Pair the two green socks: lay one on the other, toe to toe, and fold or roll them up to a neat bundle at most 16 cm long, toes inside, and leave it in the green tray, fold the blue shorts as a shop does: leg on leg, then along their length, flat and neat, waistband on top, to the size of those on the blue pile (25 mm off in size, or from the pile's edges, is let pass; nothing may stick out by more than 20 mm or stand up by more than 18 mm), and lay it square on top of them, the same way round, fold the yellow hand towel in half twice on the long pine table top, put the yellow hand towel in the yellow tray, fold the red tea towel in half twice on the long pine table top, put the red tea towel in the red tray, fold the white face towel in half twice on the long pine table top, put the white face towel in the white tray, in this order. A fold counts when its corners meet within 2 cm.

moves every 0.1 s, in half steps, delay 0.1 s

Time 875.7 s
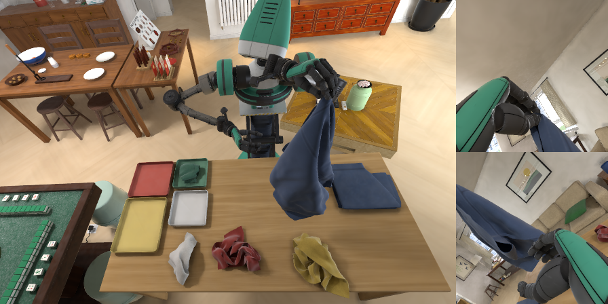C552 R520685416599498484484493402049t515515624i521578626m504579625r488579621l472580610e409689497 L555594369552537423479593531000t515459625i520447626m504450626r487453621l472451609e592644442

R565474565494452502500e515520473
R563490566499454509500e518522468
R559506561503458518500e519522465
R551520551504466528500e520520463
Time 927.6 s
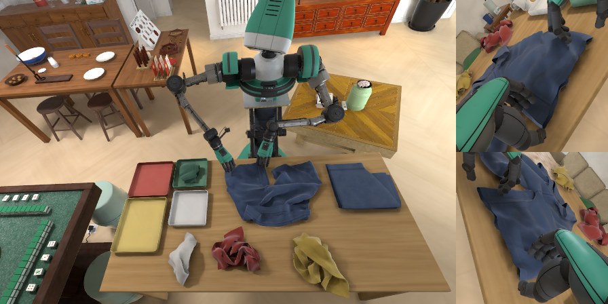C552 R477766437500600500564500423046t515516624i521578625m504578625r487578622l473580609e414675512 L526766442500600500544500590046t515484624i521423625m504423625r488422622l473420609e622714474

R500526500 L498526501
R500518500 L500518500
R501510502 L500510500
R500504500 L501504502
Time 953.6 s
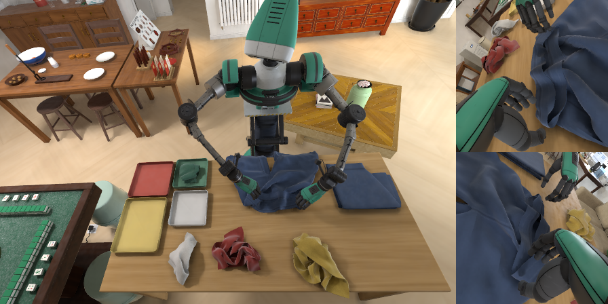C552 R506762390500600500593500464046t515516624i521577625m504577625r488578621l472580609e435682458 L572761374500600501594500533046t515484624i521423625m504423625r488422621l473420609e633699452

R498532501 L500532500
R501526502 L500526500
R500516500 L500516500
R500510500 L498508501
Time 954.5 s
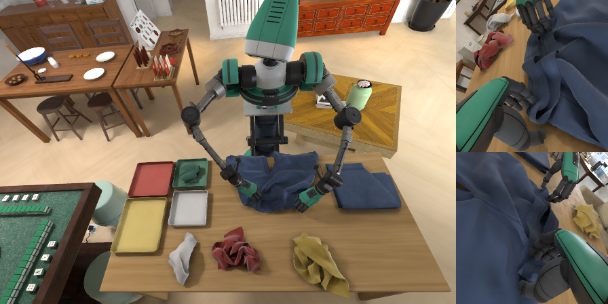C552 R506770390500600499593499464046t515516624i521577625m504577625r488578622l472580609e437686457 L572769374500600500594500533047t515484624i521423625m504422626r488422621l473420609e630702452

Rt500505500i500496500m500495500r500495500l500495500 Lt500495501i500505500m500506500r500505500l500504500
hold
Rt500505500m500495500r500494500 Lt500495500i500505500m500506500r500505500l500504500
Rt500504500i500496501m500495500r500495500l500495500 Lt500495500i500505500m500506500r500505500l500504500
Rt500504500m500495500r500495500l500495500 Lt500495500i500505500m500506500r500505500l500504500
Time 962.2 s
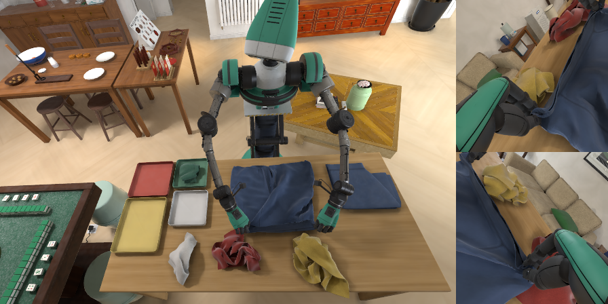C552 R497764343511598485556481420000t514537625i521551626m506552627r487547622l472549610e459692445 L580763341488598485558519579000t515461625i521447626m504450626r488453622l473451610e618700445

R500524489501508502500 L501526491501492497500
R500518494501506502500 L502518495501494497500
R499510496501504502500 L501510497
R497506499 L502506499
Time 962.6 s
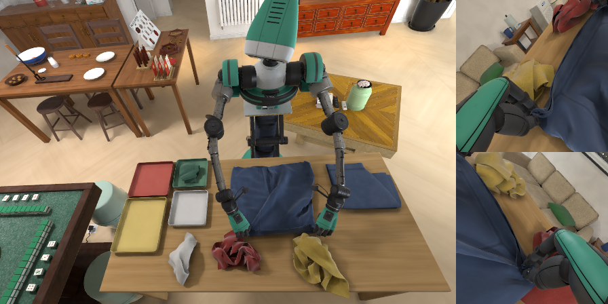C552 R497769340509598485552482416000t514537625i521551626m506552627r487547622l472549610e466695443 L580769339490598485554518583000t515461625i521447626m504450626r488453622l473451610e612701444

hold
hold
L500500500
Lt504466482i498519491m501510494r500499500l499499500
Lt502484492i499505496m500498497r499491501l498492501
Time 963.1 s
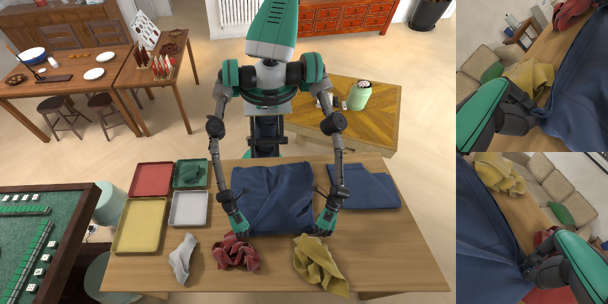C552 R497769340509598485551483416000t514537625i521551626m506552627r487547622l472549610e467695443 L580770339490598485553518583000t515461625i521447626m504450626r488453622l473451610e611701444

L502500499t500507499i500488500m500487500r499481501l498480501
Lt500518500i500482500m500484500r499478501l500477500
Lt500522501i500482499m500484500r501486499l500483499
Lt500516500i500488499m500488499r501491499l502492499
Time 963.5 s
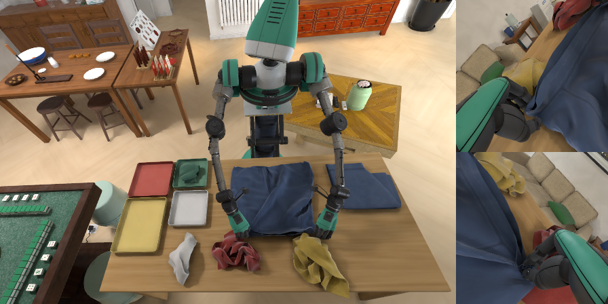C552 R496769340509598485551483416000t514537625i521551626m506552627r487547622l472549610e467695443 L581770339490598485553518583020t515470624i521434626m504436626r486434623l471431610e611701444

Lt500505500i500496500m500493500l501497499
Lm500497500
Li500502500
Lr500499500l500499500
L499498498
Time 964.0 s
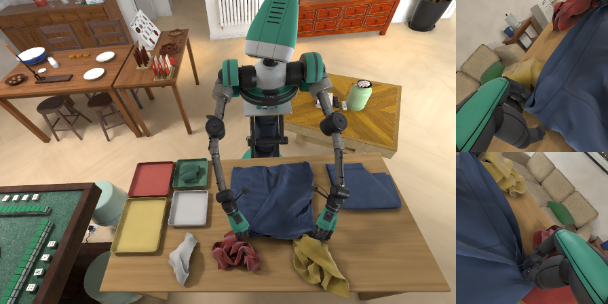C552 R496769340509599485551483416000t514537625i521551626m506552627r487547622l472549610e467695443 L581770339490598485553518583037t515479624i521427625m504428625r487428622l472426609e611701444

L499496498
hold
L502498499
L502498499
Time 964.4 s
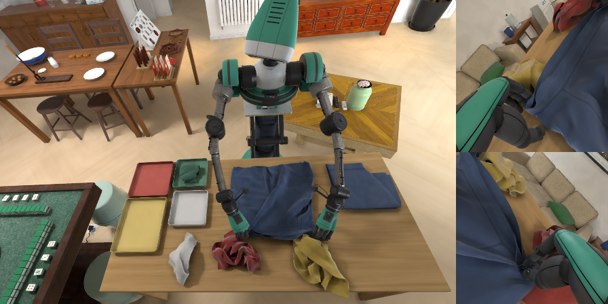C552 R496769340509599485551483416000t514537625i521551626m506552627r487547622l472549610e467695443 L580769339490598485554518583036t515479624i521428625m504428625r487427622l472425609e611701443

L502498499
hold
hold
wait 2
L502492499
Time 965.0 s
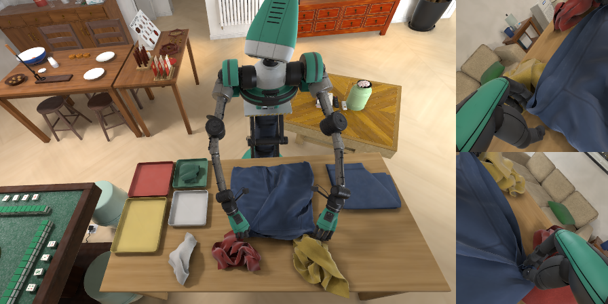C552 R496769340509599485551483416000t514537625i521551626m506552627r487547622l472549610e467695443 L581769338490598485553518583036t515479624i521428625m504428625r487427622l472425609e611701443

L504484500500502500500
L508470504500506500500
L510460505500508500500
L515450507500512500500e537478501
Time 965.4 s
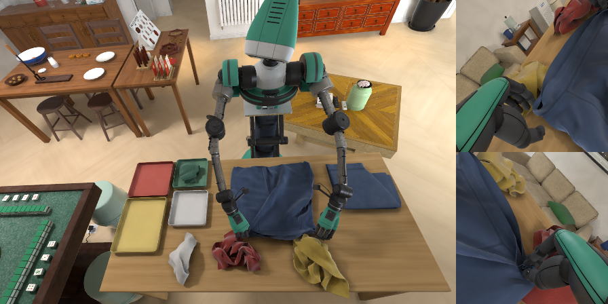C552 R496769340509599485551483416000t514537625i521551626m506552627r487547622l472549610e467695443 L582765339490598485556518581036t515479624i521428625m504428625r487427622l472425609e613700444

L518446513502516499500
L519444523504520499500
L517450534504524499500
L517452541505526496500
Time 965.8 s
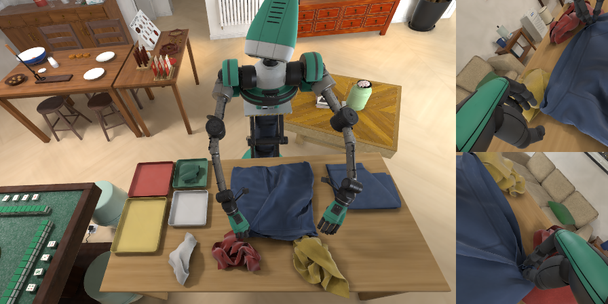C552 R496769340509599485551483416000t514537625i521551626m506552627r487547622l472549610e467695443 L586754342490599488566516574036t515479624i521428625m504428625r487427622l472425609e622696445

L516456548507526495500
L513464546507524495500
L510474543505522496500
L506484532505516496500
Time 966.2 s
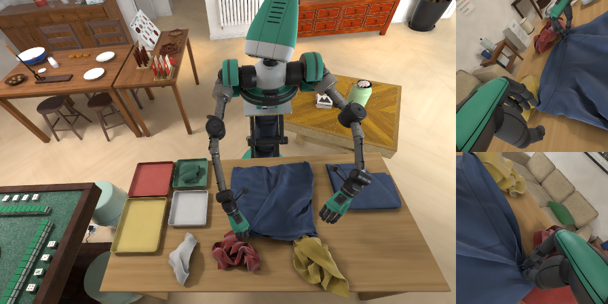C552 R496769340509599485551483416000t514537625i521551626m506552627r487547622l472549610e467695443 L589745352491599493578511561036t515479624i521428625m504428625r487427622l472425609e632693449

L503492520503510497500
L502496510
L501498504503502501500
hold
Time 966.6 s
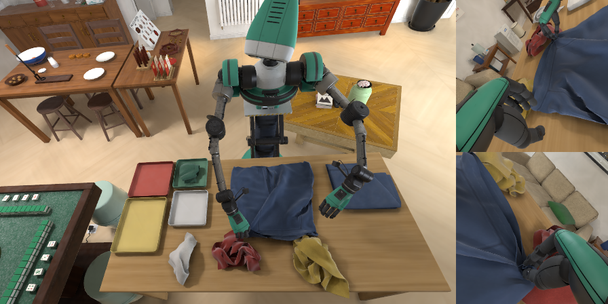C552 R496769340509599485551483416000t514537625i521551626m506552627r487547622l472549610e467695443 L590744356493600495582509556036t515479624i521428625m504428625r487427622l472425609e635692450

L499498498500500500500
hold
L498500501
L496500500500498500500
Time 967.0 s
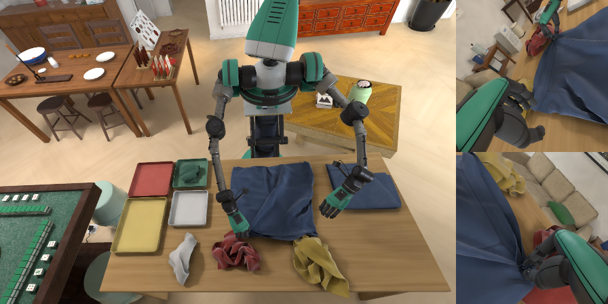C552 R496769340509599485551483416000t514537625i521551626m506552627r487547622l472549610e467695443 L590743356493600495582509556036t515479624i521428625m504428625r487427622l472425609e635692450

L490502495500494500500
L481502490500488500500
L474504486500480500500
L468506482502474499500
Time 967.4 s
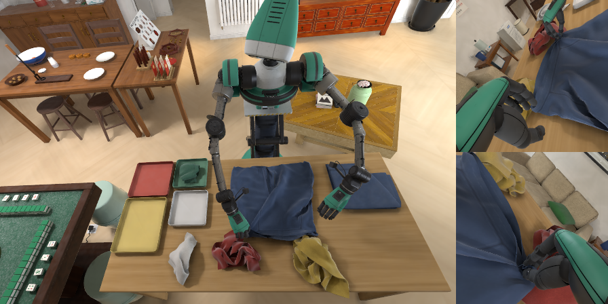C552 R496769340509599485551483416000t514537625i521551626m506552627r487547622l472549610e467695443 L587744354493600495578509561036t515479624i521428625m504428625r487427622l472425609e634692450

L462510478500470500500
L457512476499470498500e482492485
L457514476499468498500
L459516475500468500500
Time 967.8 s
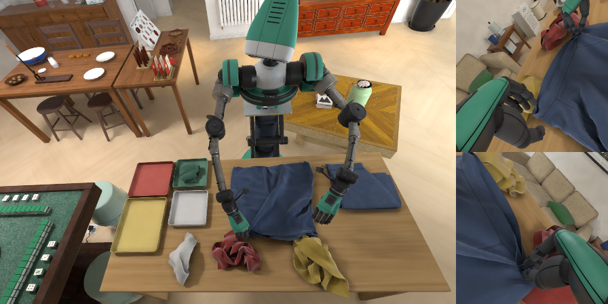C552 R496769340509599485551483416000t514537625i521551626m506552627r487547622l472549610e467695443 L579746350495600494563508577036t515479624i521428625m504428625r487427622l472425609e630692447

L459518475500468500500
L459520477500468500500
L459520477499468498500
L459522475499466498500
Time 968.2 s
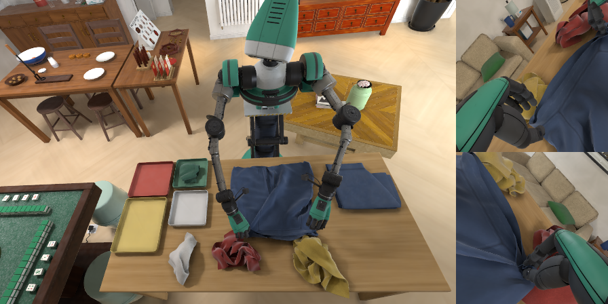C552 R496769340509599485551483416000t514537625i521551626m506552627r487547622l472549610e467695443 L570751345496600494543507590036t515479624i521428625m504428625r487427622l472425609e623692444

L455526472502464499500
L455530472502464499500
L458534473501466497500
L469534480501474497500
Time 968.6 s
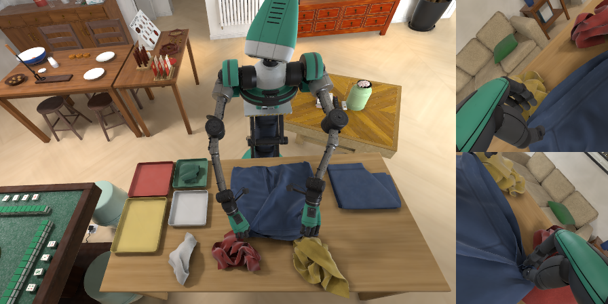C552 R496769340509599485551483416000t514537625i521551626m506552627r487547622l472549610e467695443 L561756339498600494519506598036t515479624i521428625m504428625r487427622l472425609e608693439

L482534487500486500500
L493534494500494500500
L496532495
L497526497
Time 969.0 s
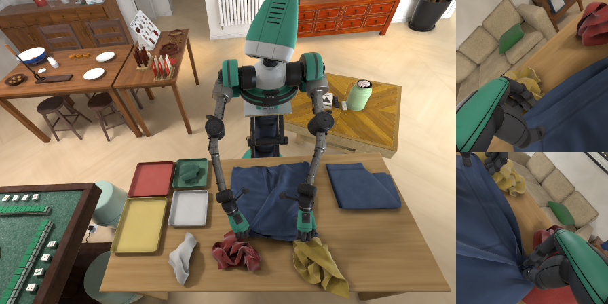C552 R496769340509599485551483416000t514537625i521551626m506552627r487547622l472549610e467695443 L558764336499600495510505599036t515479624i521428625m504427625r487427622l472425609e593694439

L498524501e452500507
L501518502e463498505
L501512502e480500503
Le494502502
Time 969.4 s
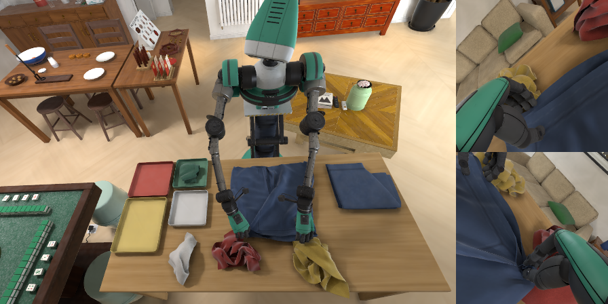C552 R496769340509598485551483416000t514537625i521551626m506552627r487547622l472549610e467695443 L558768336499600495510505599036t515479624i521428625m504428625r487427622l472425609e583694440

hold
Lm500500501
hold
Lt500497500i500502500m500502500r500503500l500503500
L501500502t500495500i500504500m500505500r500505500l500505500
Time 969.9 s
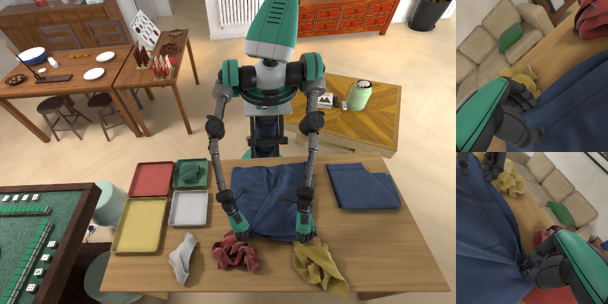C552 R496769340509599485551483416000t514537625i521551626m506552627r487547622l472549610e467696443 L558768336499600495510506599036t515479624i521428625m504428626r487427622l472425609e582694440

Lt500495500m500505500r500505500l500505500e506500500
Lt500495500i500504500m500505500r500505500l500505500
Lt500496500i500504500m500505500r500505500l500505500
Lt500496500i500504500m500506500r500505500l500505500
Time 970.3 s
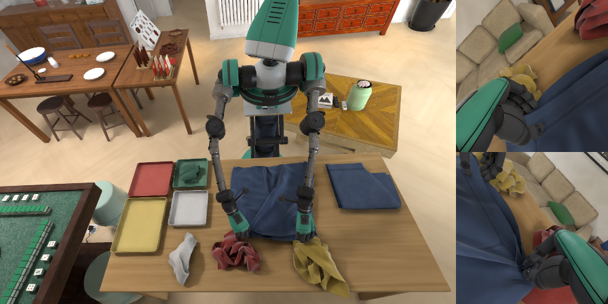C552 R496769340509599485551483416000t514537625i521551626m506552627r487547622l472549610e467695443 L558768336499600495510505599025t515473624i521433625m504433625r488433622l472431609e583694440

Lt500496500i500504500m500505500r500505500l500505500
Lt500496500i500504500m500506500r500505500l500505500
Lt499496500i500504500m500506500r500505500l500505500
L499498503t499496500i500504500m500506500r500505500l500506500
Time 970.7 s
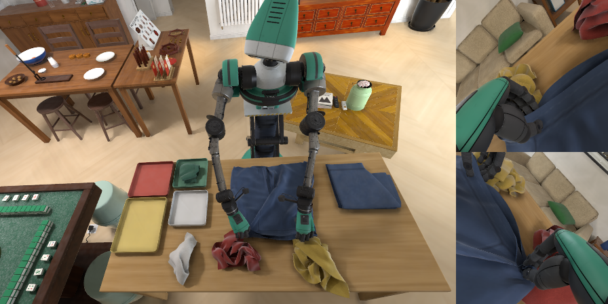C552 R496769340509599485551483416000t514537625i521551626m506552627r487547622l472549610e467695443 L558768337499600495510505599015t516469624i521438625m504440626r487439622l472437609e583694440

L498498505t500495500i500505500m500506499r500505500l500506500
L501498508t500495500i500505500m500506499r500505500l501506500
L502498510t500494500i500505500m500506500r500505500l501506500
L502498510t500493500i500506500m500505500r500506500l501506500
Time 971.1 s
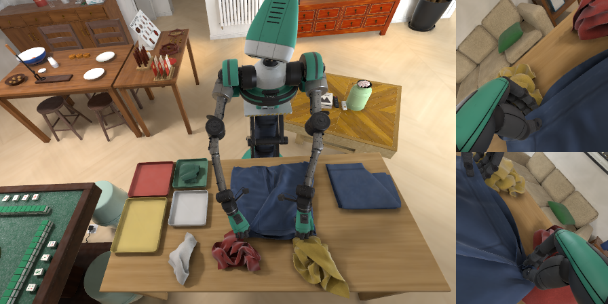C552 R496769340509599485551483416000t514537625i521551626m506552627r487547622l472549610e467695443 L557768338499600495510505599007t515465625i521442626m504446626r487445622l472445609e589695440

L500498511t500492499i500506499m500506499r500506500l500505500
L499498509t500491499i500507499m500506499r500506500l500504500
L501498508i500507499
Lt500496499
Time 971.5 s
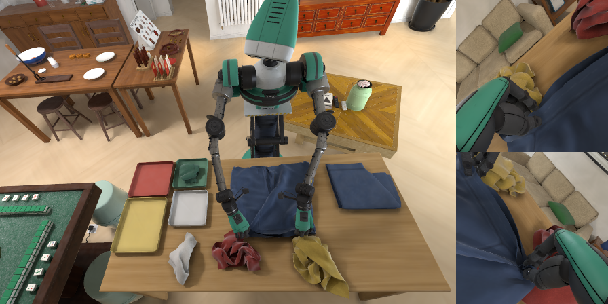C552 R496769340509599485551483416000t514537625i521551626m506552627r487547622l472549610e467695443 L557767340499600495510505599000t515462626i522446626m503449627r487452622l472451610e596696439

Lt500494498i499505499
Lt501480493i498510496m501507496
L501500502t503466486i498515493m501510494
Lt505457479i498520490m502513493
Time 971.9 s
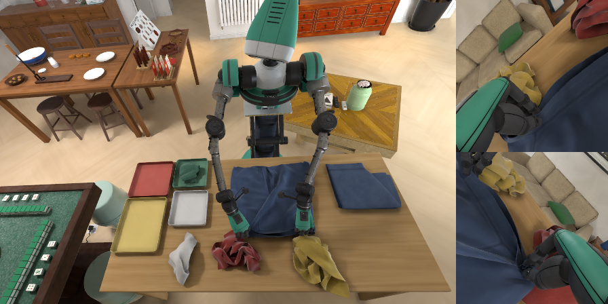C552 R496769340509599485551483416000t514537625i521551626m506552627r487547622l472549610e467695443 L558767340499600495510505599000t515463626i521449626m503451627r487453622l472451609e597696440

Lm502512493
hold
Li497522490
Lt504461480
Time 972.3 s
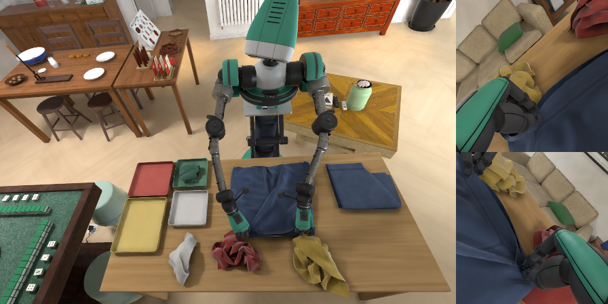C552 R496769340509599485551483416000t514537625i521551626m506552627r487547622l472549610e467695443 L558767340499600495510505599000t516459625i520447626m505451626r487453622l472451609e598696440

hold
hold
L500496500
L498492501500502500500
L501484502500504500500
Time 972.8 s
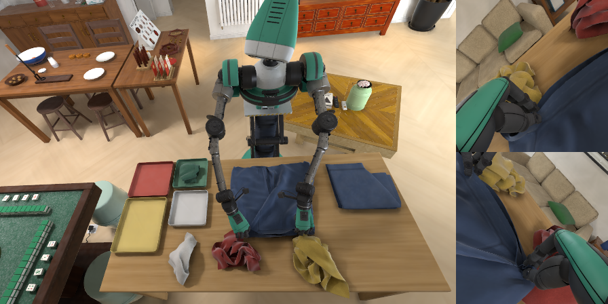C552 R496769340509599485551483416000t514537625i521551626m506552627r487547622l472549610e467695443 L558767340499600495510505599000t517459626i522447626m505451627r487453622l472451609e598696440

L502476506500506500500e527500503
L503468507500506500500e535498502
R500500500 L503466509500508500500e534492500
L503466507500508500500
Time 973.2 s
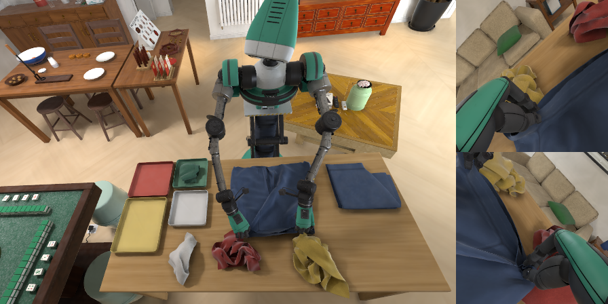C552 R496769340509599485551483416000t514537625i521551626m506552627r487547622l472549610e467695443 L558763341499600495514505599000t517459626i522447626m505451627r487453622l472451609e603695440

L502470506500506500500
L501480504
L501486502500502500500
hold
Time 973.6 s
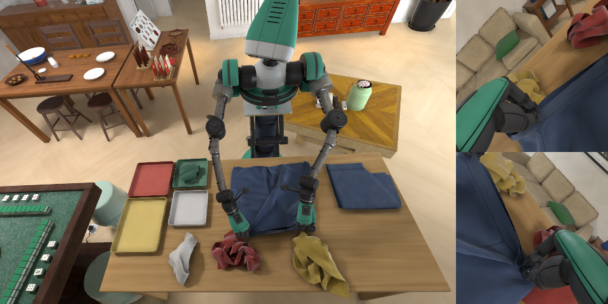C552 R496769340509599485551483416000t514537625i521551626m506552627r487547622l472549610e468695443 L558757343499600495518506598000t517459626i522447626m505451627r487453622l472451609e608693440

hold
L502498499
hold
Rt506538481i498478490
Rt504527488i499488495m499495496r500506501l499506501
Rt502503496i500508500m498511499r500513501l498513501
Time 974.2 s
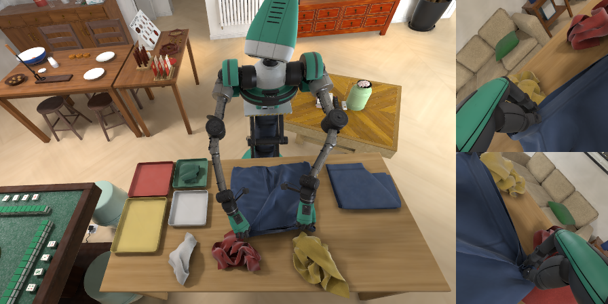C552 R496769340509598485551483416000t514537625i521551626m506552627r487547622l472549610e468695443 L558756343499600495519506598000t517459626i522447626m505451627r487453622l472451609e608693440

Rt501487499i500519500m498516499r500523501l500524500
Rt501482500i499520500m499514499r500518500
Rt500480501i499519498m499515498r501509499l502512499
Rt500491500i500508499m500508499r500506499l501505499
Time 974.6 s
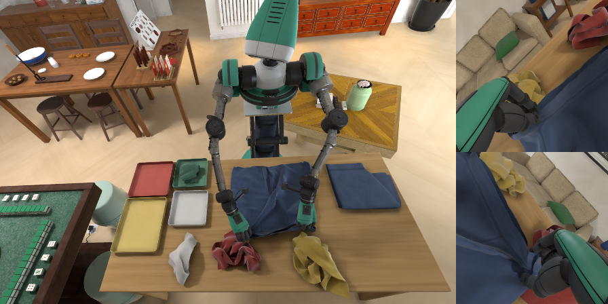C552 R496770340509599485551483416028t515525624i521569626m504568626r487568622l472572610e468696443 L558756343499600495518506598000t517459626i522447626m505451627r487453622l472451609e608693440

Rt500498500i500502500m500503500
Ri500498501
R500498500t500503500i500501500m500501500r500500499l500499500
Rt500508499i500499499m500500499r500497500l500496500
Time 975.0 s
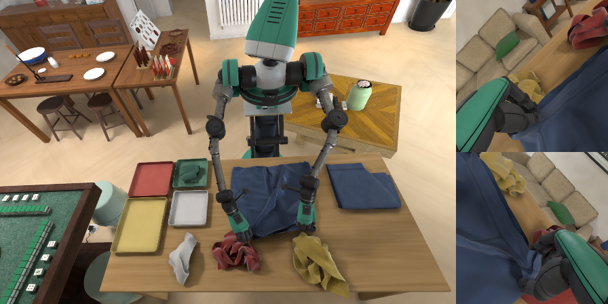C552 R496770340509599485551483416038t515520624i521573626m504573625r487572622l472575609e468695443 L558756343499600495518506598000t517459626i522447626m505451627r487453622l472451609e608693440

R500496500t500511498i500498499m500499499
R498496501t500510499i500496500
R497496499m500498500
R497496499t500491502i500501501m500500501r500503500l500504500
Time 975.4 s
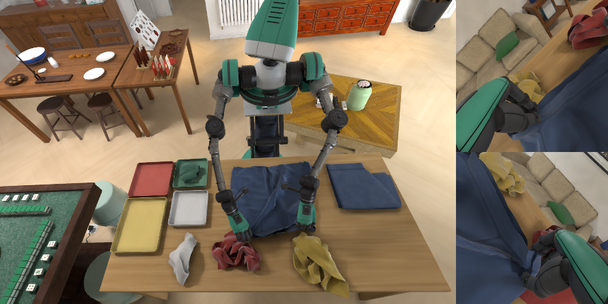C552 R496769340509599485551483416026t515531623i521571625m504572624r487569622l472571609e467695443 L558756343499600495518506598000t517459626i522447626m505451627r487453622l472451609e608693440

hold
hold
R498498501
hold
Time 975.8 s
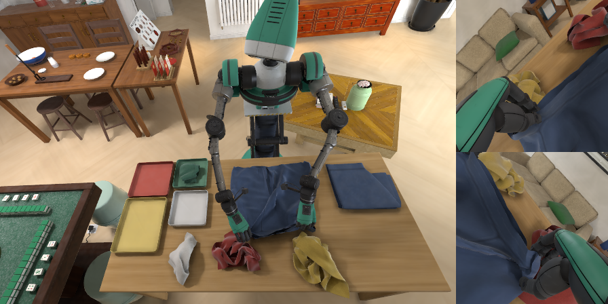C552 R496769340509599485551483416036t515522625i521572626m504573625r487572622l472575609e467695443 L558756343499600495518506598000t517459626i522447626m505451627r487453622l472451609e608693440

hold
hold
R500494500 L501498502
R498488501 L501496502
R496476501 L503494501
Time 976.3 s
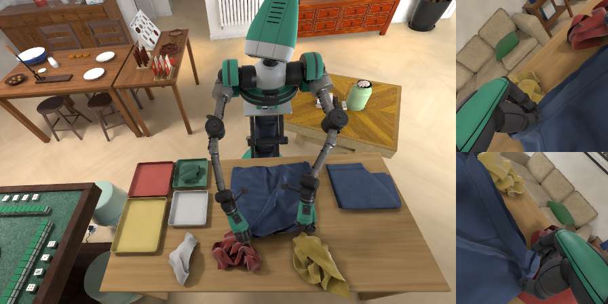C552 R495768340509599485551483416036t515521625i521572626m504573625r487572622l472575609e467695443 L558756343499600495518506598000t517459626i522447626m505451627r487453622l472451609e608693440

R494466502 L505490502500502500500
R493456503 L508486504500504500500
R494454507e462460501 L511484507500504500500
R497452510 L515482507500506500500
